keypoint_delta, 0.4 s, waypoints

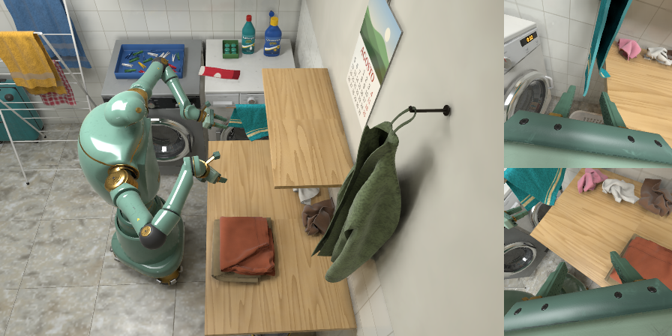R -108 1309 956, 39 81 43, 75 0 -67, 80. L -102 1531 1469, 90 43 5, 6 0 -100, 46. Base. Camera 2450, 3 80 60, 100 -3 0

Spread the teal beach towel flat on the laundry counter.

R500500500499500500499500500 L538518507499500504499500495 B500500500
